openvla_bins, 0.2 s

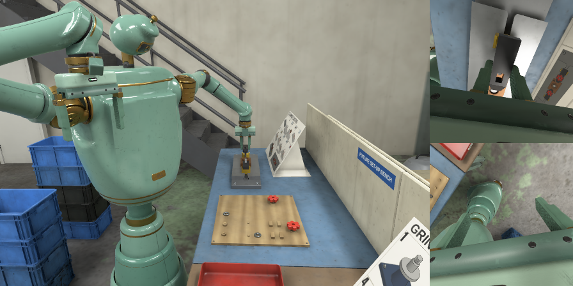R -262 -31 626, 5 96 28, -64 24 -73, 110. L 172 25 1603, 4 96 28, 99 -1 -11, 30. Base. Camera 588, -4 -96 -28

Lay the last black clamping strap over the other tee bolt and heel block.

128 128 128 128 128 128 255 128 132 129 128 128 128 0 128 128 128
